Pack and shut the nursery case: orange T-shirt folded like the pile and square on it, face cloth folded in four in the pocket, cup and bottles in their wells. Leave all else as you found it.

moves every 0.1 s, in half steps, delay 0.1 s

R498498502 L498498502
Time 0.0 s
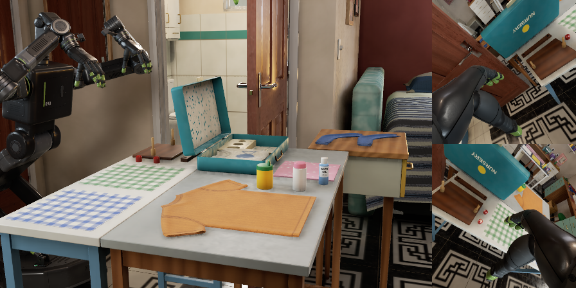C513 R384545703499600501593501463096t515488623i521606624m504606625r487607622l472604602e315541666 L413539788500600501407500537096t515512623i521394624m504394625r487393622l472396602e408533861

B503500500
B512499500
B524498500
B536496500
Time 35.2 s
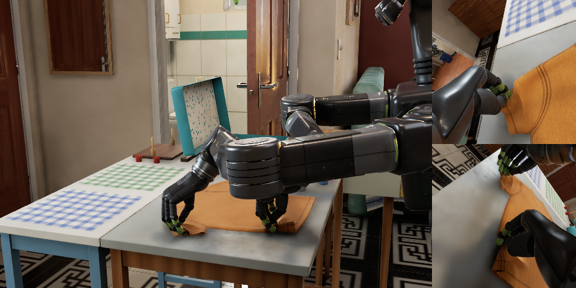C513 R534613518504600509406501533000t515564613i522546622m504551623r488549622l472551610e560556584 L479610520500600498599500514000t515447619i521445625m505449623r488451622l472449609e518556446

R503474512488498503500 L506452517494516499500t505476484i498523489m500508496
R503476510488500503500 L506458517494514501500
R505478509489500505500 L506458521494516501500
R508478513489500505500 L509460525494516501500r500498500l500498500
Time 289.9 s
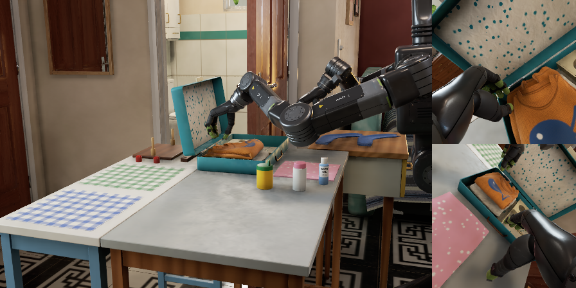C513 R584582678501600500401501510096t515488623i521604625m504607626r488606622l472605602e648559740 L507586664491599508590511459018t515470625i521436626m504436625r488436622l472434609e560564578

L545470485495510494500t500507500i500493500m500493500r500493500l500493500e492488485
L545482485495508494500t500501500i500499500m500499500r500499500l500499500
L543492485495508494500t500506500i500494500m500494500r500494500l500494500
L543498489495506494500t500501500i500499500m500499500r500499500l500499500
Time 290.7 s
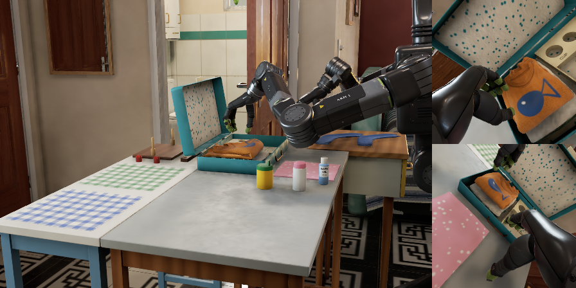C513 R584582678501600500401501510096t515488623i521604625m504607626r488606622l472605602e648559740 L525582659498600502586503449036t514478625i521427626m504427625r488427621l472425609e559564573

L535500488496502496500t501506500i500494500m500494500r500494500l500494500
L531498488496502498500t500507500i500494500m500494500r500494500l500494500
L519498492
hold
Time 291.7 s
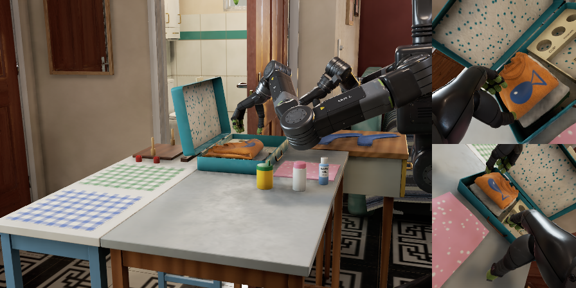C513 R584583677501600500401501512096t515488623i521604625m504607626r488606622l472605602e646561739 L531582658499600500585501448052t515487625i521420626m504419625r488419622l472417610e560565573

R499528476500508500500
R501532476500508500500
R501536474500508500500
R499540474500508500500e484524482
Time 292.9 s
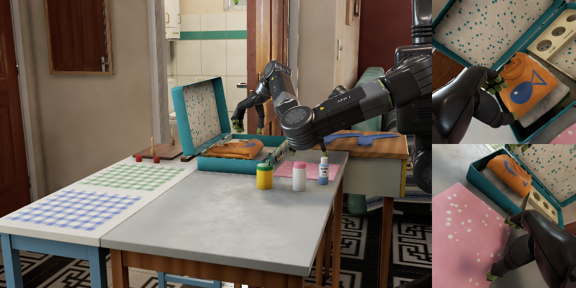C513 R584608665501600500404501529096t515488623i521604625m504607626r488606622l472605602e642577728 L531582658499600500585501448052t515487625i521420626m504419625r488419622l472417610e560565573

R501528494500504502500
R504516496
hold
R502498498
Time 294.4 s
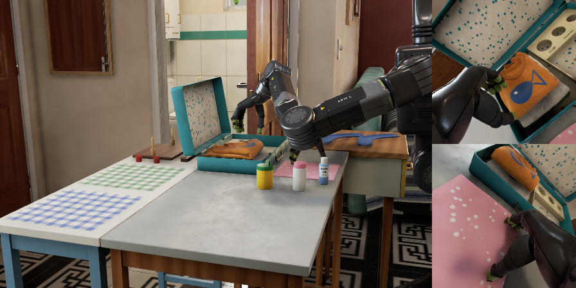C513 R584614665500600500405500531096t515487623i521604625m504606625r488606622l472605602e644580727 L531582658499600500585501448052t515487625i521420626m504419625r488419622l472417610e560565573

R506502503
R509502507
R511500511t500501500
R514500515t499501500i500499500m499499500
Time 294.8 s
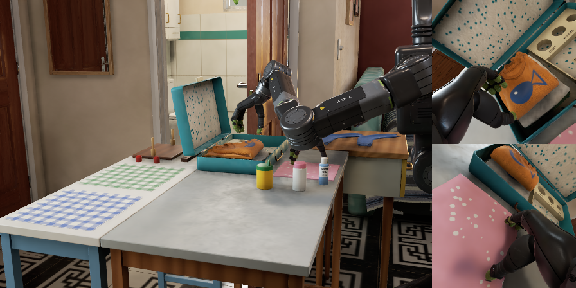C513 R584614665500600500405500530096t516487623i521607624m505607625r488606622l472605602e645579728 L531582658499600500585501448052t515487625i521420626m504419625r488419622l472417610e560565573

R514502517
R514502515
R514502517
R516500516t498500500
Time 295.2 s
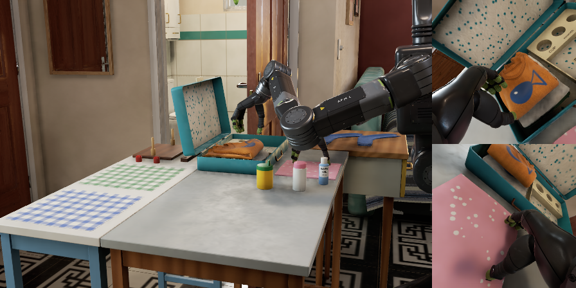C513 R587614668500600500405500530096t516488623i521606624m505607625r488606622l472605602e649578730 L531582658499600500585501448052t515487625i521420626m504419625r488419622l472417610e560565573

R516502518
R516502518m499498501
R516502520
R518502520t499501500
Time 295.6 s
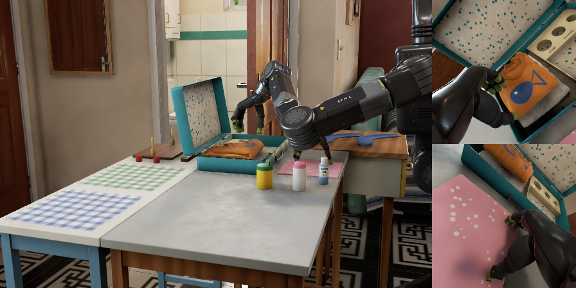C513 R589614672500600500405500530096t515487623i521606624m505607625r488606622l472605602e654576733 L531582658499600500585501448052t515487625i521420626m504419625r488419622l472417610e560565573

R516502518m498498501
R516502518t500502500
R516502518t500502500
R516502516t500502500
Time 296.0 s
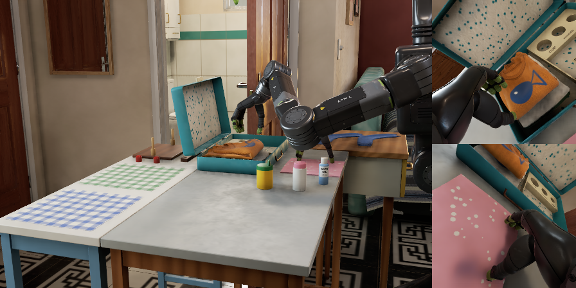C513 R592614676500600500405500530096t515489623i521606624m503607625r488606622l472605602e659573736 L531582658499600500585501448052t515487625i521420626m504419625r488419622l472417610e560565573

R516502516t500502500
R516502514t500503501m500497501
R514502515
R512502513
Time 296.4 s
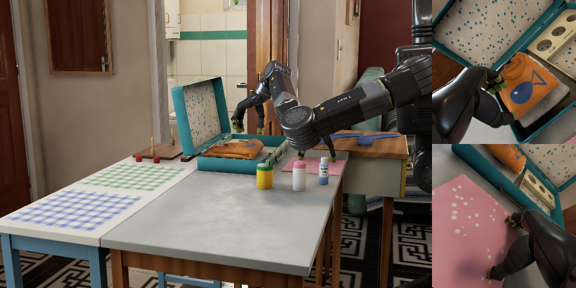C513 R594614679500600500405500530096t516491623i521606624m503607625r488606622l472605602e662572738 L531582658499600500585501448052t515487625i521420626m504419625r488419622l472417610e560565573

R511502511
R509502507
Rt498500499m500498500
R504502502
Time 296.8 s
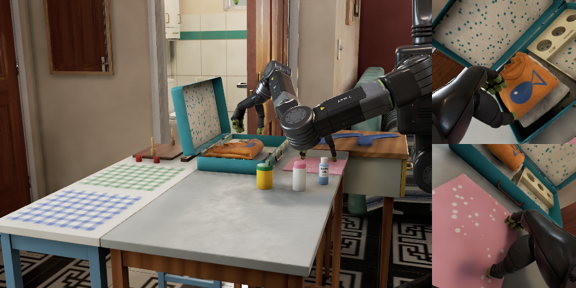C513 R596614681500600500405500530096t516492624i521606624m504606626r488606622l472605602e665570739 L531582658499600500585501448052t515487625i521420626m504419625r488419622l472417610e560565573

hold
Rt499501500
Rt499500500
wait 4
Rt500500501
hold
hold
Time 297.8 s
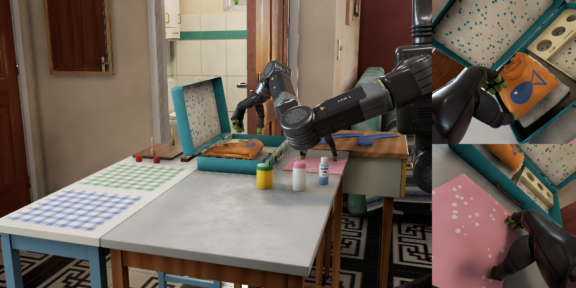C513 R596614681500600500405500530096t515492623i521606624m504606625r488606622l472605602e665570739 L531582658499600500585501448052t515487625i521420626m504419625r488419622l472417610e560565573

hold
hold
Rt501500499
hold
hold
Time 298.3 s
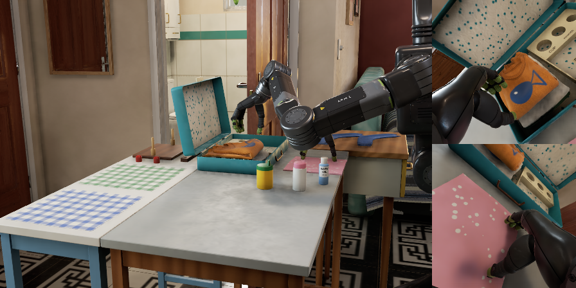C513 R596614681500600500405500530096t515492623i521606624m504606625r488606622l472605602e665569739 L531582658499600500585501448052t515487625i521420626m504419625r488419622l472417610e560565573

Rm499499500
hold
hold
hold
Rm500499501
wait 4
R500498500500500498500 L504504502502500502500t500497500i500502500m500501500r500501500
R500494500 L507512505505498506500t501494500r500504500l500505500
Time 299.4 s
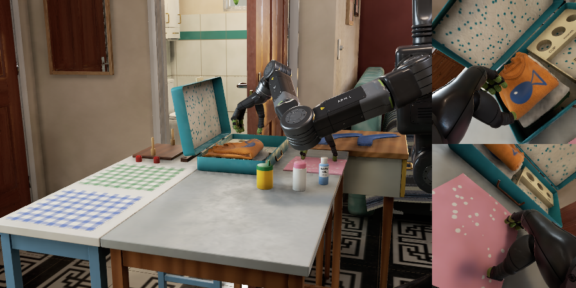C513 R596614681500600500405500530096t516492623i521606624m504606625r488606622l472605602e665569739 L531582658499600500585501448052t515487625i521420626m504419625r488419622l472417610e560566573

R500492502500500498500 L511518509505496507500t501490499i500504500m500502500
R500488502500498498500t500497501 L513518511505496509500t500496500i500505500m500505500r500504500l500503500
R498486502500498498500t499496501 L513518511505496509500m500505500r500503500l500502500
R498484500500498498500m500501499 L509520511505498507500t500498500m500501500r500503500l500503500
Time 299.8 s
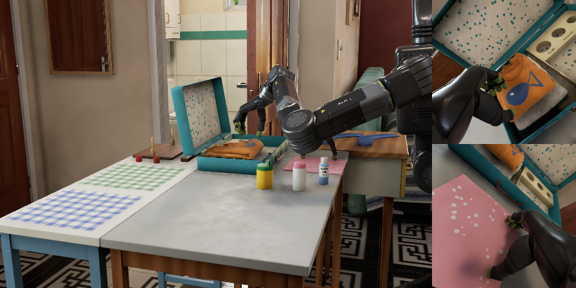C513 R596613682501600499404501529096t516490623i521606624m504605626r488606622l472605602e665568740 L532586660494600503586507450041t515479625i521424626m504423625r488424622l472421610e561569573

R498484500500496500500 L509520509505498506500t500499500i500502500m500502500l500501500
R496484502 L509518507503496506500m500502500l500502500
R497484506500494500500 L509518507503496506500t500501500
R497482508500494500500 L507522507503496506500e506510501
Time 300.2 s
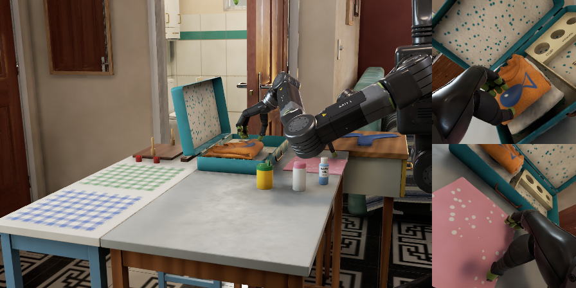C513 R595610682501600499404502528096t515488623i521606624m504606625r488606622l472605602e665567741 L534589662490599505587512452038t515479625i521427626m504425625r488426622l472423610e563571573

R497482510500490502500 L505524507503496506500e506510501
R497480510500488502500 L507526507503496506500e508512503
R499482512500486502500 L507528509505496506500
R500482514500486502500 L505530507503496506500
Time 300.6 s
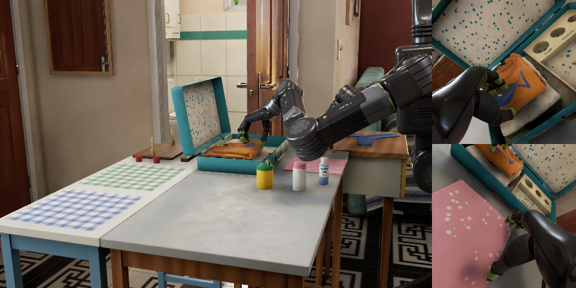C513 R594607685501600499402501520096t515488623i521606624m504606625r488606622l472605602e668561743 L535595665485599507588516455038t515480625i521427626m504426625r488426622l472425610e565575574

R500484516500486502500 L503528506503496506500
R498484516500484504500 L500524504502496504500
R498486514500484504500 L500520502
R500486514500484504500 L500512500500498502500t500499500i500502500r500502500l500502500
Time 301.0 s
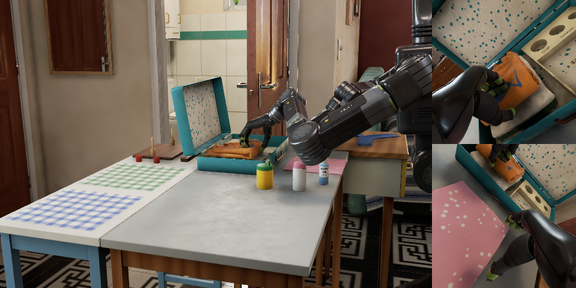C513 R594604689499600500400499509096t515488623i521606624m504606625r488606622l472605602e674555745 L535601666482598508589520458038t515480625i521427626m504426625r488426622l472425610e567578575

R501486512500486504500 L500504500i500501500m500502500l500501500
R501488512500488504500 Lt500497500i500504500m500503500r500503500l500502500
R501492508500492502500 L498502500m500501500r500506500l500506500
L496500500t500492499i500505499m500502500r500507500
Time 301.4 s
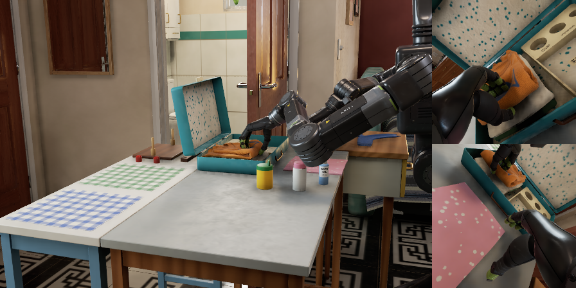C513 R594602692497600500400497500096t515488623i521606624m504606625r488606622l472605602e678551746 L535602667481598508589520458034t515478625i521429626m504428625r488428622l472426610e567578575

L496500500t501488497i500507498m500503499r500506500l501506500
L496498500t501488497i500507498m500504499r500504500
L496498500i500506499r500503500l500503500
L496500500
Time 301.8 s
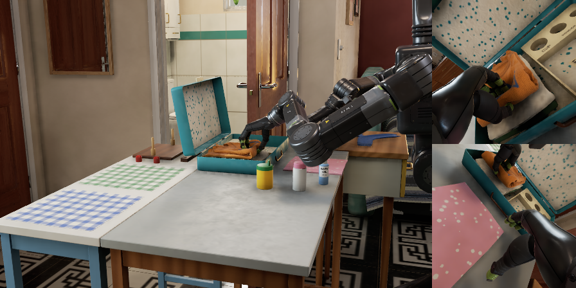C513 R594602692497600500400497499096t515488623i521606624m504606625r488606622l472605602e679551746 L534602667481598508589520458019t516467622i521435624m504432624r488435622l473433610e567578575

L496500500t500497500i500504500m500501500r500502500
L496498498500500498500m500502500l500502500
L496498498t500497500i500504499r500502500
L496496500500500496500t500496499i500504499m500502500r500502500l500503500
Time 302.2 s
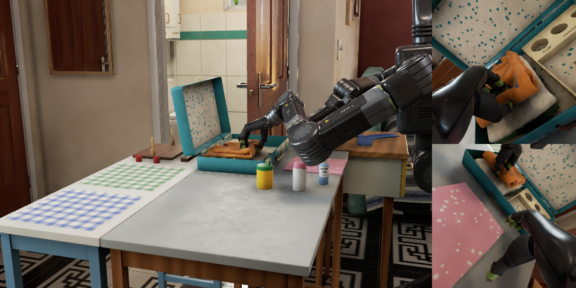C513 R594602692497600500400497499096t515488623i521606624m504606625r488606622l472605602e679551746 L533602668482598508589520458014t516465622i521437625m504434624r488437622l472435610e567577576

L496496500498500496500i500504499m500502500r500503500
L496494500498500496500t500496499
Li500504499l501501500
Lm500501500
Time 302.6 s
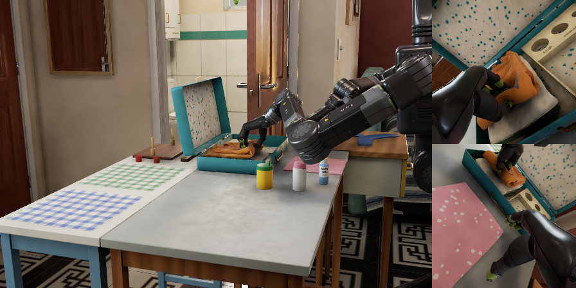C513 R594602692497600500400497499096t515488623i521606624m504606625r488606622l472605602e679551746 L532601668484599506589517458011t516464622i521439624m504436624r488440622l472438610e566576577

L500498498t500496499r500501500l500501500
Lm500501500
hold
Lm500501500l500501500
Li499504499
Lr500501500
Lt500496499
Lm500501500
hold
Lr500501499
L504498498t500495499i500504499l500501500
L508498497
L511498495500498500500m500501500r500501500
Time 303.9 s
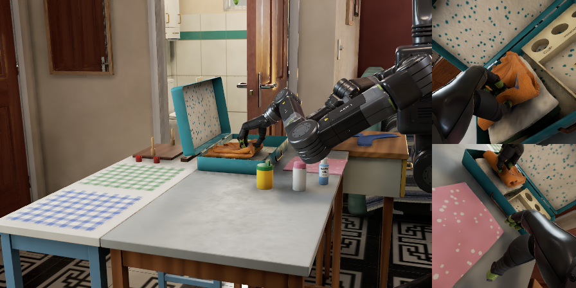C513 R594602692497600500400497499096t515488623i521606624m504606625r488606622l472605602e678551746 L532601668484599506589517458010t516463622i521440624m504437624r488441622l472440610e566576577

L513496494i500505499m500502500r500502500
L513496492
L511498493500498500500t500495499i500506499l500501500
L511498493500498498500
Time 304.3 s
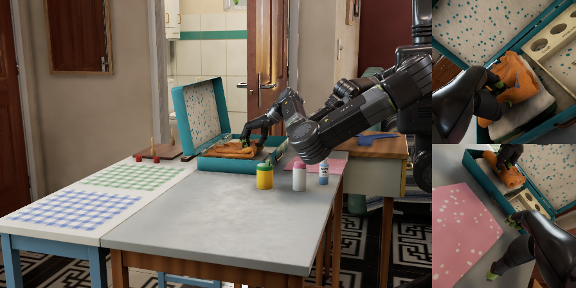C513 R594602692497600500400497499096t515488623i521606624m504606625r488606622l472605602e678551746 L534601667484598506589517459009t516463623i521440625m504438625r488442622l472440610e567577577

L513498494500498498500t500494498m500502499r500502500
L513498494500498496500t500493498i500506498m500503499l500501500
L511500495
L509500495500498496500
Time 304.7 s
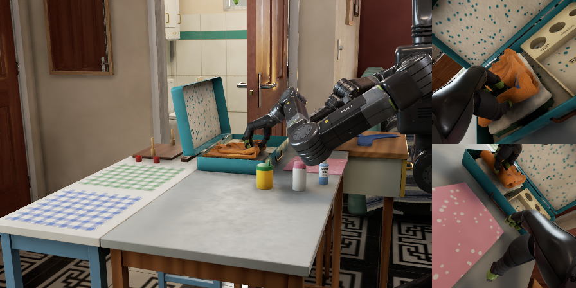C513 R594602692497600500400497499096t515488623i521606624m504606625r488606622l472605602e678551746 L537601666486599506590515460008t516463623i521440625m504439625r487443622l472442610e567578577

L509502495r500502499
Ll501501500
L504500498498500498500
hold
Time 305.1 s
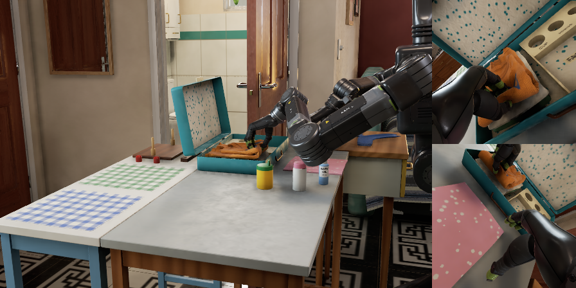C513 R594602692497600500400497499096t515488623i521606624m504606625r488606622l472605602e678551746 L538601666487599505591514461008t516463623i521440625m504439625r487443622l472442610e568578577

hold
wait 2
L502494498
L502490498
L502486498e494490501
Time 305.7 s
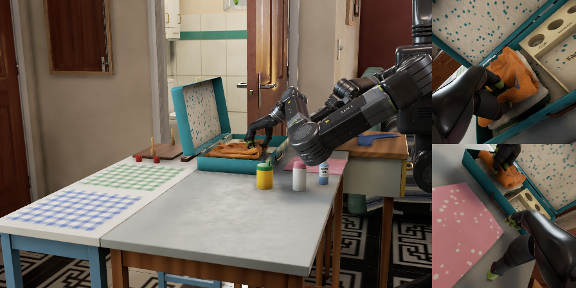C513 R594602692497600500400497499096t515488623i521606624m504606625r488606622l472605602e678551746 L538601666488599504591513461008t516463623i521440625m504439625r487443622l473443610e567578577

L502484498
L502482498i499506499
L504482498
L508484497502500502500
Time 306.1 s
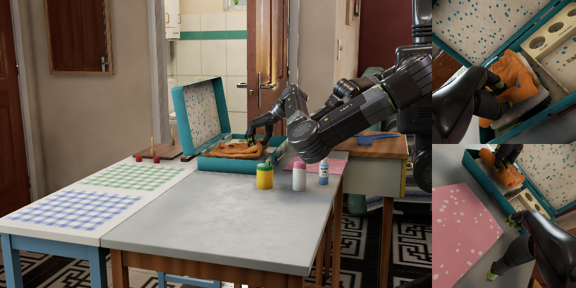C513 R594602692497600500400497499096t515488623i521606624m504606625r488606622l472605602e679551746 L539598666487599504591513461008t516463623i521441625m504439625r487444622l473443610e566576578

L510486497t501492498i500507498m501503500r500502500
L513488494500498504500
L515488494500498504500l500501500
L515490494502498504500i500507498m500503499r500502500
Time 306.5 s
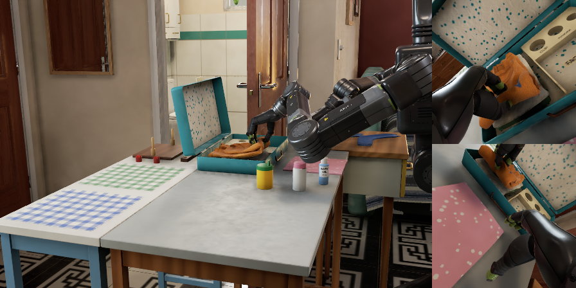C513 R594602692497600500400497499096t515488623i521606624m504606625r488606622l472605602e679551746 L541596666486599505591515462007t516463623i521441626m504440625r487444622l473443610e567576578

L513492494
L507494495500498502500l500501500
Lt500491497
Li499507498m500503499
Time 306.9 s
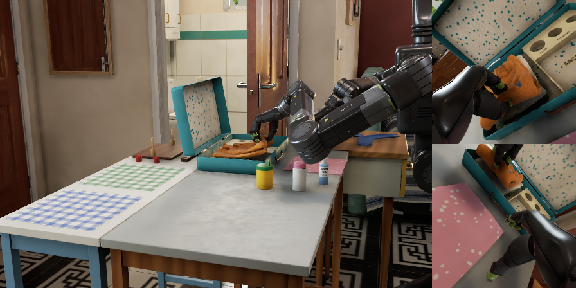C513 R594602692497600500400497499096t515488623i521606624m504606625r488606622l472605602e678551746 L542595665484599506591517463007t516463624i521441626m504440625r487445622l473444610e567576578

hold
hold
Li500508497r500502499
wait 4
L500510498500500498500
L496520498
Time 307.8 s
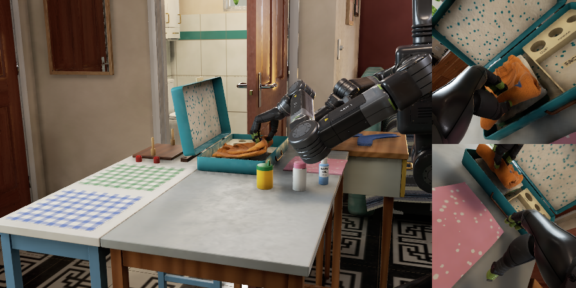C513 R594602692497600500400497499096t515488623i521606624m504606625r488606622l472605602e678551746 L542595665484599505591517463007t516463624i522442626m504440625r487446622l473445610e567577578

L496524500500500498500
L494520499500500498500
L494512501500500496500
L492506499i499507498
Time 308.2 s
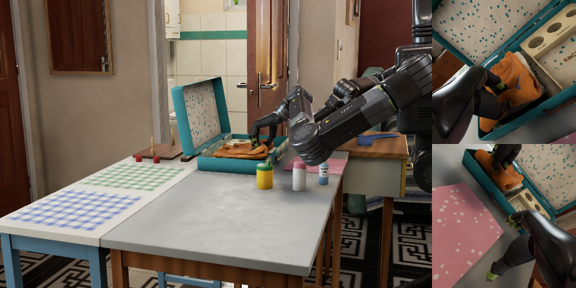C513 R594602692497600500400497499096t515488623i521606624m504606625r488606622l472605602e678551746 L541600665486599505591515463007t516463624i522442626m504440625r487446622l473445610e568578577

L492500501500500498500t500493498i499506498
L492498499500500496500i499505498
L492496501t500496499i500503499m500501499r500498500l500498500
L492496503500500496500t500501500i500500499m500499500r500494500l500494500
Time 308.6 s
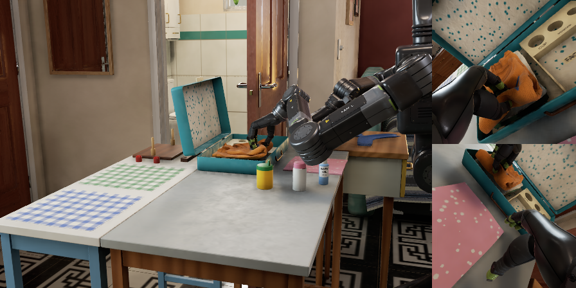C513 R594602692497600500400497499096t515488623i521606624m504606625r488606622l472605602e678551746 L540600666489599504592512463008t516464624i521441626m504440625r487446622l473444610e568577578

L492496503t499509501i500492500m500493500r501492499l500489500
L492496501498500498500t499504501i500497500m500498500r501493500l500494500
L494496501498500498500t500509500i500492500m500494500r500490500l500491500
L494494501500500496500t500504500i500498500m500499500r500495501l500497500
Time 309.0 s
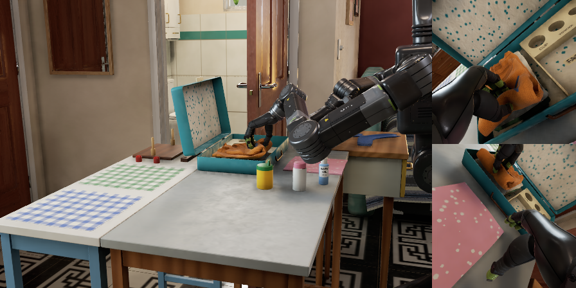C513 R594602692497600500400497499096t515488623i521606624m504606625r488606622l472605602e678551746 L538600667490599503592510462019t515470625i521436626m504436625r488437621l473435610e567576579

L494490501500500496500t500510499i500493500m500493500r500492500l500492500
L494486499t500502500i500499500m500498500r500498500l500498500
L494484499500500498500t500505500i500494500m500493500r500493500l500493500
L492482501500500496500t500501500i500497500m500497500r500497500l500497499
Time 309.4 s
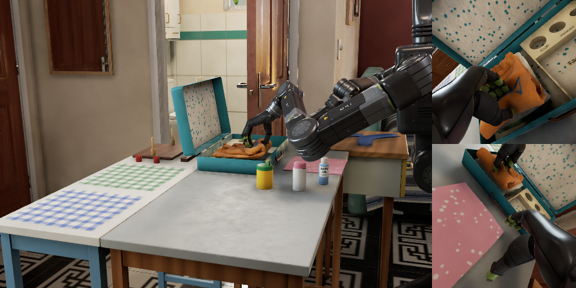C513 R594602692497600500400497499096t515488623i521606624m504606625r488606622l472605602e678551746 L537598667492600503592508462030t515477624i521432625m504431625r488431621l473429610e567575580

L492474501497500494500t500506500i500492500m500492500r500492500l500492499e489478511
L494468501497500494500t500501500i500498500m500498500r500498500l500498500e487474514
L494464499497500494500t500506500i500494500m500494500r500494500l500494500
L492466499497500492500t500506500i500494500m500495500r500494500l500495500
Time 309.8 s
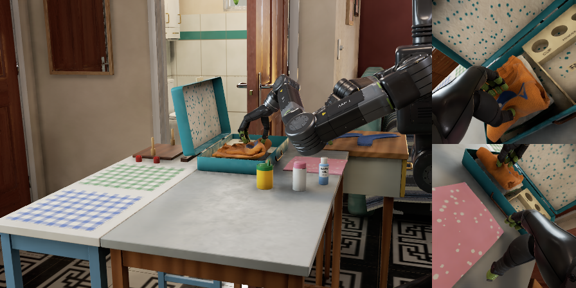C513 R594602692497600500400497499096t515488623i521606624m504606625r488606622l472605602e678551746 L535592668497600501593503462040t515481624i521426625m504425625r488425622l472423609e564571583

L488472497497500492500l500495500
L486478500497500494500t500501500i500499500m500499500r500499500l500499500
L482482500497502494500t500501500i499500500m500499500r500501500l500499500
L480484502497504492500t500498500m500501500r500502500l500502500
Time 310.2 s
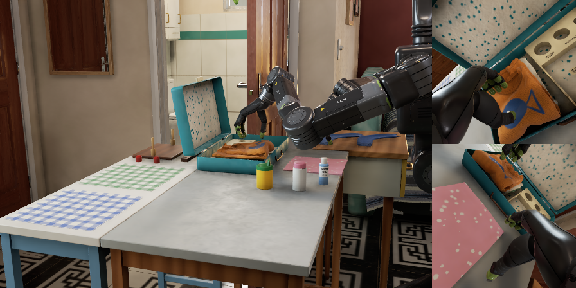C513 R594602692497600500400497499096t515488623i521606624m504606625r488606622l472605602e678551746 L533588668501600499593499462050t515485624i521421625m504421625r488420622l472418609e563568584

L476490505497504492500i500501500m500501500l500501500
L476494505499504494500
L484498502m500501500
hold
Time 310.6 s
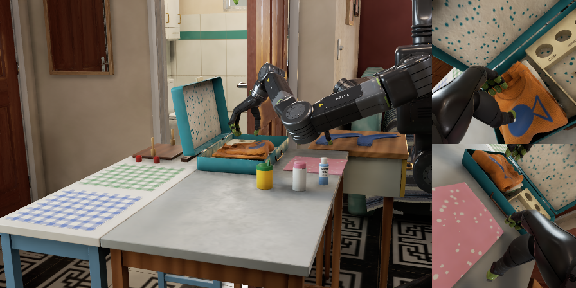C513 R594602692497600500400497499096t515488623i521606624m504606625r488606622l472605602e678551746 L528587669506600497591493460047t515484624i521422625m504422625r488421622l472419609e562564587

hold
L502496498500500500500
hold
hold
hold
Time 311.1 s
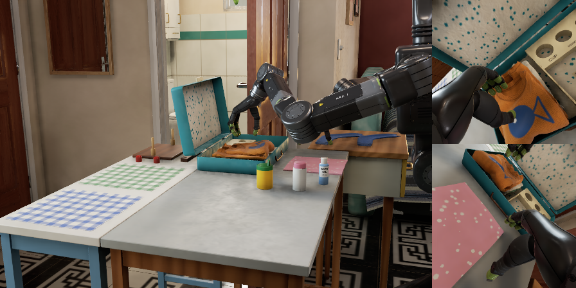C513 R594602692497600500400497499096t515488623i521606624m504606625r488606622l472605602e678551746 L528587669506600497591493460047t515484624i521422625m504422625r488421622l472419609e562564587

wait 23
L502498498500502500500t500501500m500499500l500499500
L500498498498510502500t500502500i500498500m500498500r500498500l500498500
L498500498498520504500t500503500i500497500m500497500r500497500l500497500
L496500498498528504500t500504500i500496500m500497500r500496500l500497500
L496500498498532504500t500502500i500498500r500498500
